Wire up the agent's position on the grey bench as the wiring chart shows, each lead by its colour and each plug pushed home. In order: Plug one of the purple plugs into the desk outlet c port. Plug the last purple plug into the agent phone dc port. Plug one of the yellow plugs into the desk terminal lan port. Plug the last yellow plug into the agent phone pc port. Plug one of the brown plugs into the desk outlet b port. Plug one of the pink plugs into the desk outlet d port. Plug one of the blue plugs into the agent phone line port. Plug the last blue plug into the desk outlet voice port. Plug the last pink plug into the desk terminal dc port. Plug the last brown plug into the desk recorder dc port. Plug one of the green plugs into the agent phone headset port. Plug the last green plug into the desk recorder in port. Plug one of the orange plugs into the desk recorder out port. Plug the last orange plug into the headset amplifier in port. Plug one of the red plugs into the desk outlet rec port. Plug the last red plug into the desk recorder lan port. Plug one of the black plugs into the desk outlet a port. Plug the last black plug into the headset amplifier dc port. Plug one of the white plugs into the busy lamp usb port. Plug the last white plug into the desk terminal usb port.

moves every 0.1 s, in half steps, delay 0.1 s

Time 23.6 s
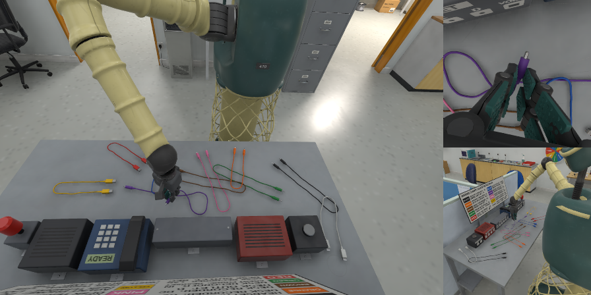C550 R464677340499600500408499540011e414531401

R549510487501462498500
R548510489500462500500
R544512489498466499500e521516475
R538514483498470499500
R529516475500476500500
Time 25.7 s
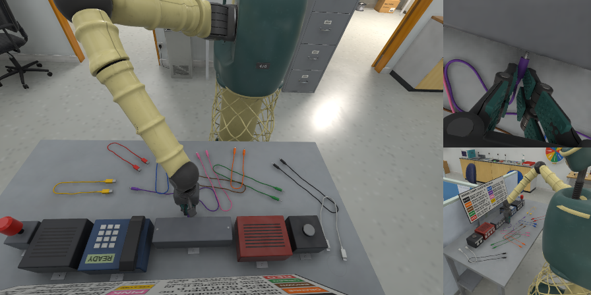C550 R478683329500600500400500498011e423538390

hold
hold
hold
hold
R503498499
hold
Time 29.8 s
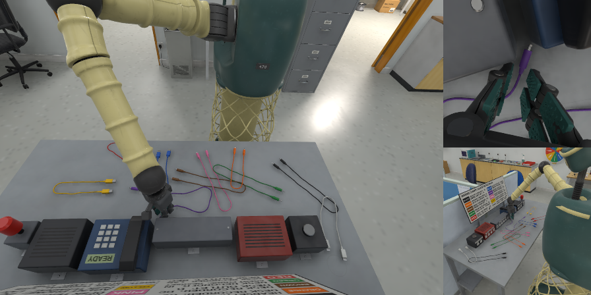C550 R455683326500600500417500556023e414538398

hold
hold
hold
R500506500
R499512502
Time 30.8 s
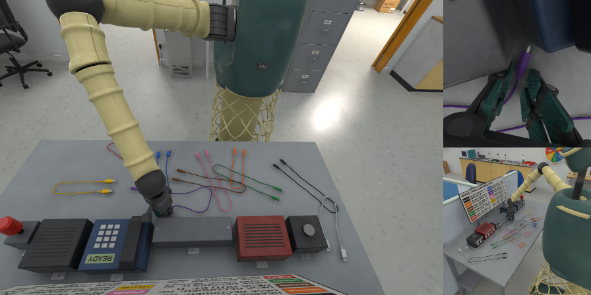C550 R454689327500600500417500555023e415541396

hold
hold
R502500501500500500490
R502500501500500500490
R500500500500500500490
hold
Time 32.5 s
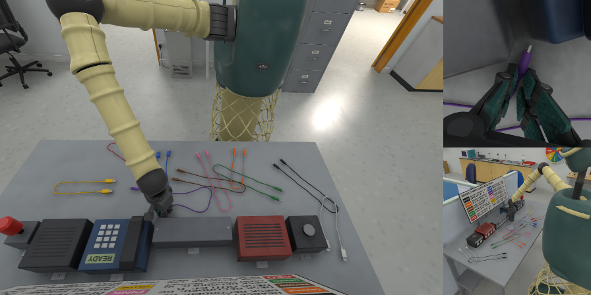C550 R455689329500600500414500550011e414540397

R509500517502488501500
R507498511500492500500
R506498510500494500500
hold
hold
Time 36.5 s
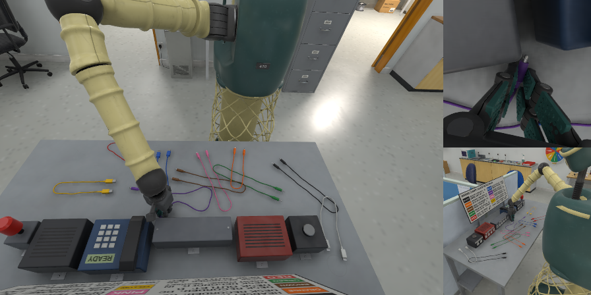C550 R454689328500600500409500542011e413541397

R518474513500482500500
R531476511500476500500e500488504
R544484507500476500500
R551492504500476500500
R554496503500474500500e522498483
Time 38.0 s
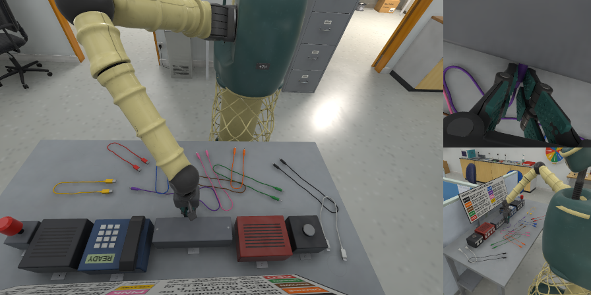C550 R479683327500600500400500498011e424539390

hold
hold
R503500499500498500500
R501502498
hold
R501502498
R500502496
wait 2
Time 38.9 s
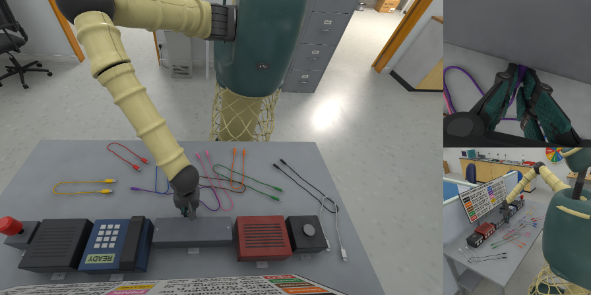C550 R479683326500600500400500497011e424539389

hold
R500502496
R501502494
R502504492
R502504492
hold
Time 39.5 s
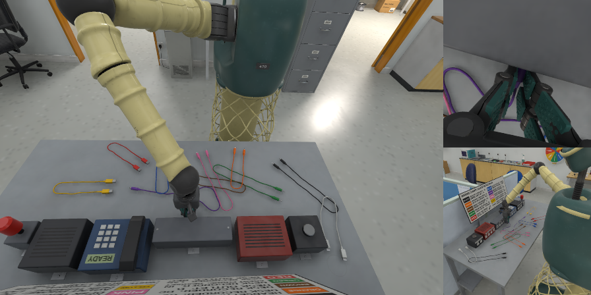C550 R479683326500600500400500497011e424539389

hold
R502502492
hold
R503502490
R503502490
R503502490
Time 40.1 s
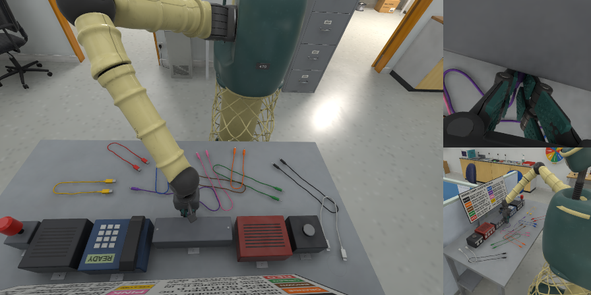C550 R479683325500600500400500497011e425540389

R502502489
hold
R502502489
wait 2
R503500488
R504500486
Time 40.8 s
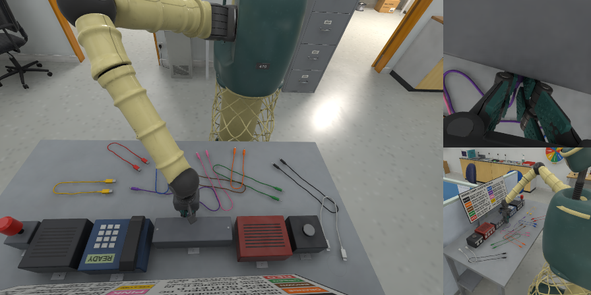C550 R479683324500600501400500497011e425540388

R503500483
hold
R503500483
hold
R505500484
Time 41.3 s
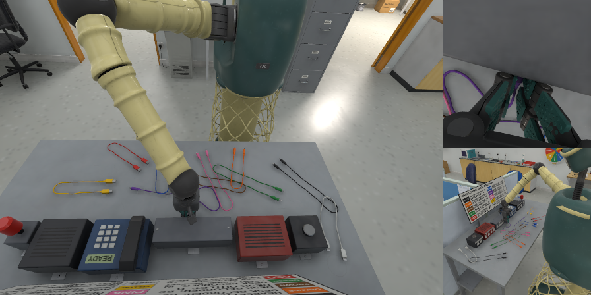C550 R479683324500600502400500498011e425540388

hold
R504500486
R502500492
R502500497496498500514e493500505
R503500499
R500500500
hold
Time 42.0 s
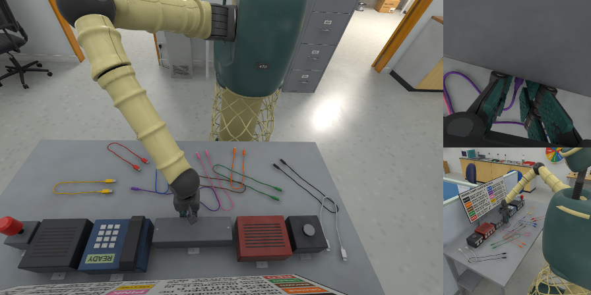C550 R479683324500600500400500497025e424540389

hold
hold
hold
hold
R500484507
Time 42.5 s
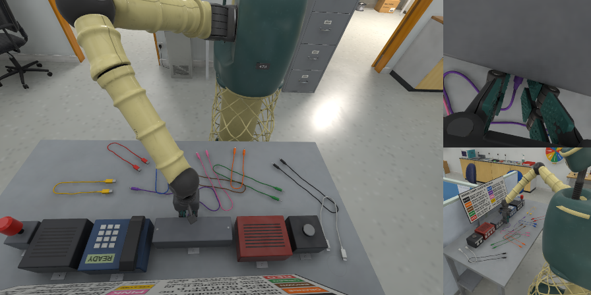C550 R479683324500600500400500497025e424540389

R496468514500502500500
R485464526500514500500
R472468537500526500505
R462478541501532498500e466476538
R460486537501534498500
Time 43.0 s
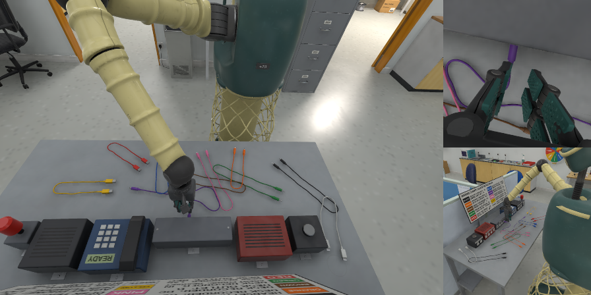C550 R473675332500600500401500513030e418532397

R458490536502536501500e472482532
R460488532502536501500
R460490530502536501500
R459496527500536500500e481486528
R460500521500538500503e480492526
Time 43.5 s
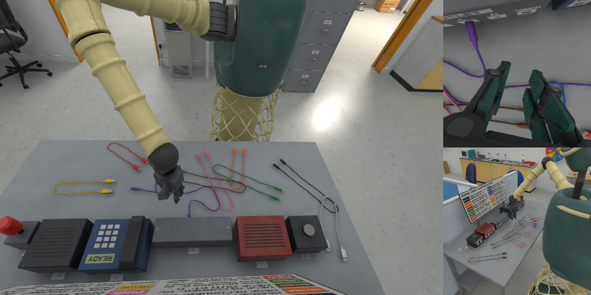C550 R461673340501600500411501546030e411528405

R462502517502536501500
R463502516501536503497
R462502513499536502500e488496516
R462502513500536500500
R462504513500536500500
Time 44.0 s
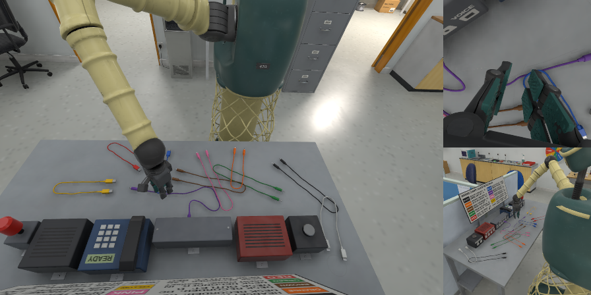C550 R451674344500600500432500574028e407526411

R463504511500536500500
R465504512502536501500e489496515
R465504512502536501500
R462504513500536500500
R463504511500538500500e491496516
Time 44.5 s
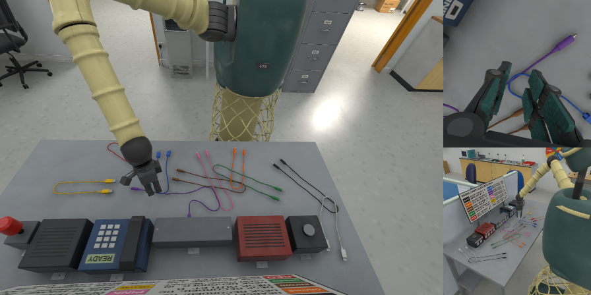C550 R440675347500600500461500592028e404525415

R464504514500538500504
R464502514501536503500e492494514
R462502513501534503500
R462504513500536500497
R465506512500536500500
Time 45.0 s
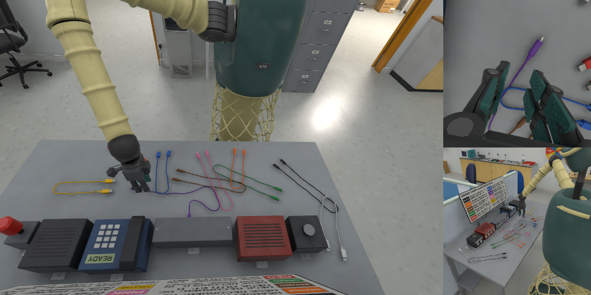C550 R430677351500600500495500600030e402524419

R468512511500532500500
R474518508500526500500e497506498
R485522505500516500500
R496524502e503514488
R502516501
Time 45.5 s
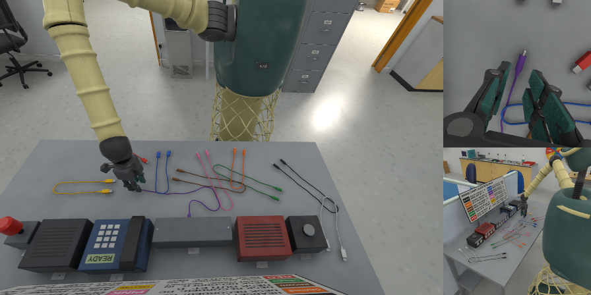C550 R424682353501600500515500599029e401526418

hold
hold
hold
hold
hold
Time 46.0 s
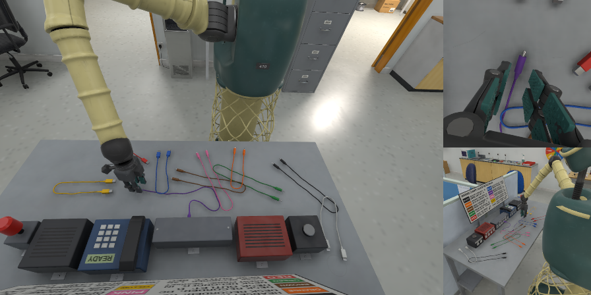C550 R424683352500600500515500599029e402526417

hold
R503498499
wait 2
R502500501
hold
R502504501
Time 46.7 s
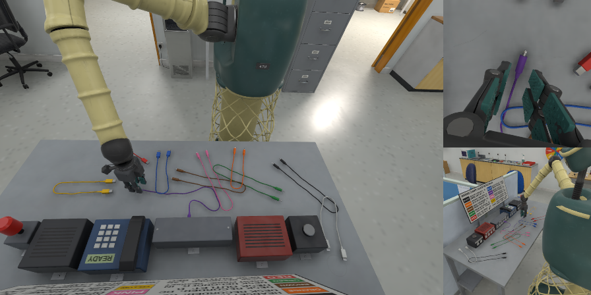C550 R424683352501600500515500599029e402526417

R500510500
R497518501e502512489
R497526501e501518487
R500526500
R500520500e502514489
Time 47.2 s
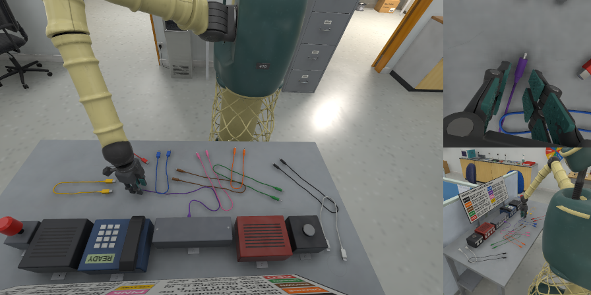C550 R424687352501600500515500599029e402529414

R502510501
R502502501
hold
hold
R502500501500500500490
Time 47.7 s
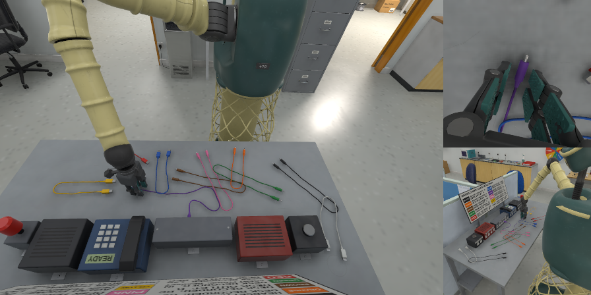C550 R424689352500600500515500599029e403530413

R502500501500500500490
R502500501500500500490
R500500500500500500481
hold
hold
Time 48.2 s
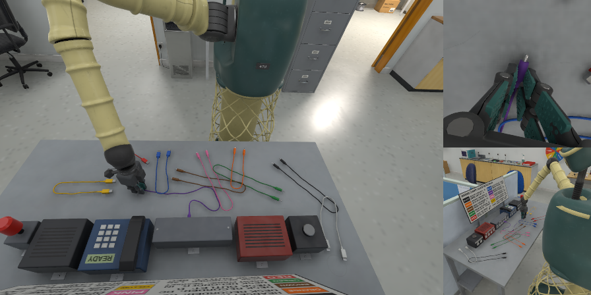C550 R424689352500600500515500599011e403530413

hold
hold
R499482502e494492510
R497466501500498500500
R498460496500488500500e487484527
R497466494502478501500
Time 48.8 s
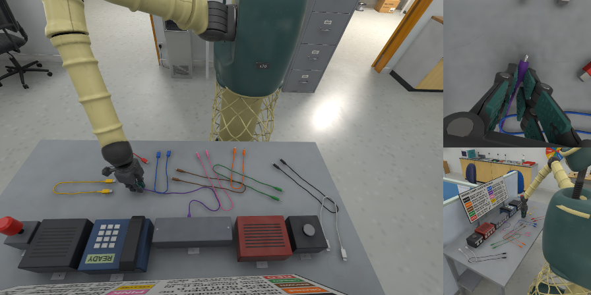C550 R423684352500600500511500599011e401527417

R495476488500470500500e483504520
R495490488500466500500
R495496488500466500500e485518510
R494496487500468500500
R494496487500466500500
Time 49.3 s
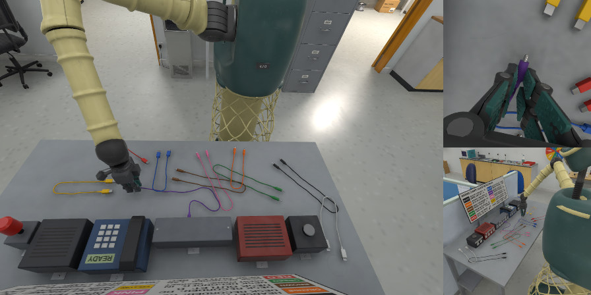C550 R421681349500600500481500598011e397530421

R495496488499466502500e489516507
R494498490499468502500
R494496487500466500500
R495494485500466500500
R495496485500466500500
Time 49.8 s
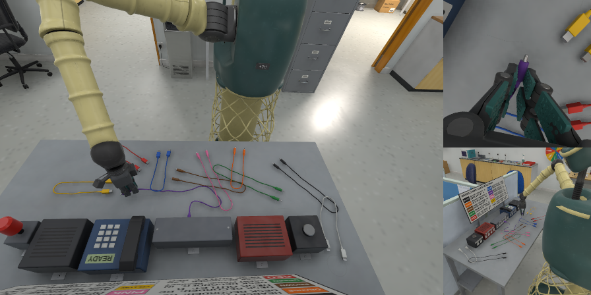C550 R420680345500600500451500587011e394534423

R497498485500466500500e488518505
R496500486500466500500
R496500486500466500500
R499498486498466499500
R502498485498466499500
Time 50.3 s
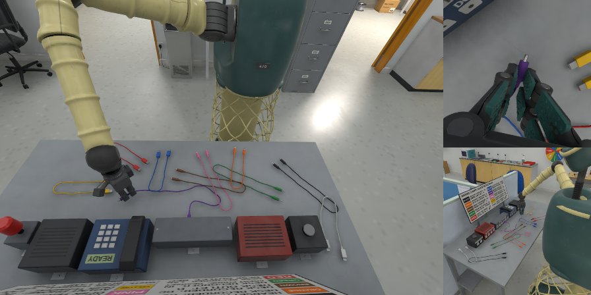C550 R419680341500600500425500566011e392538423

R501502487499468502500e497516498
R501504487499468502500
R500504484500466500500
R502504485500466500500
R504504486500466500500
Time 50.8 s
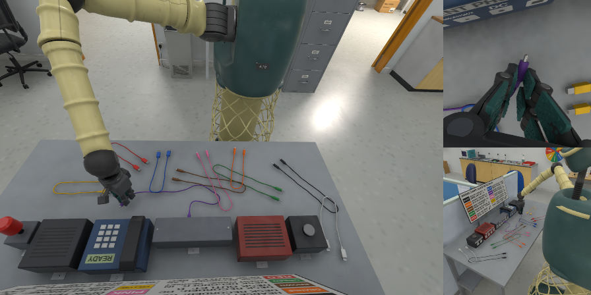C550 R419681337500600500408500540011e392542421

R502502485500466500500
R502504485500466500500e497518494
R502506485500466500500
R500504484498466499500
R502502480498470499500
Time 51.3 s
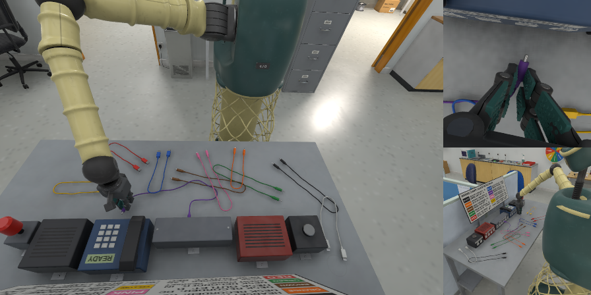C550 R419682333500600500400500508011e392546419

R503500474499478502500
R502500469499488502500
R501502470
R501500482
hold
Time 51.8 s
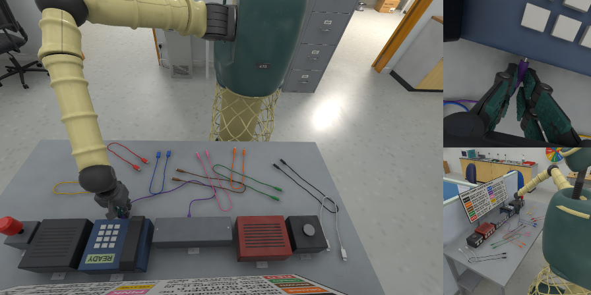C550 R419683326500600500400500497011e395547414

hold
hold
hold
R501500498
R499500497
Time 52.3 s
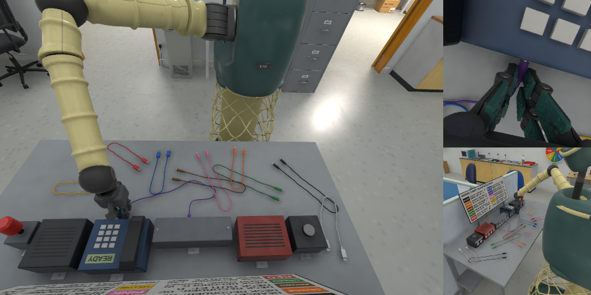C550 R419683325500600500400500498011e395547414

R499500497e497508501
R502500497
R500500496
R501500494
R501500494
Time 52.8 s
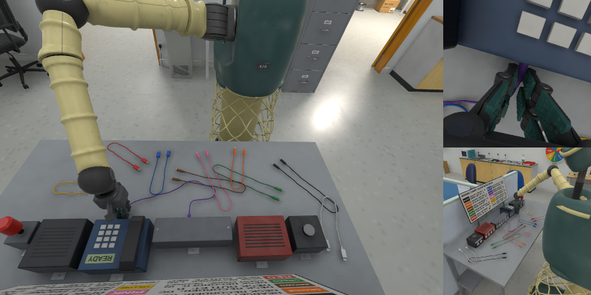C550 R419683325500600500400500498011e395548414

R500500493
R501500494
R501500494500500500500
hold
hold
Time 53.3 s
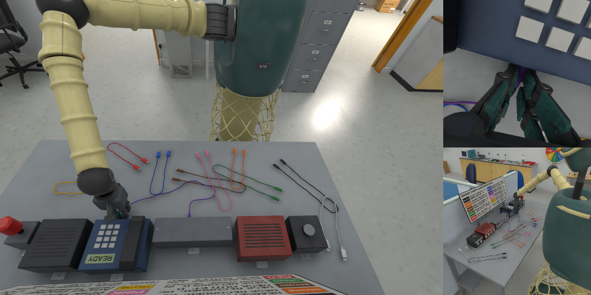C550 R419683324500600500400500497011e395549414

R502500492
R503502490
R504502489
R503502488
R503502488
R503502490
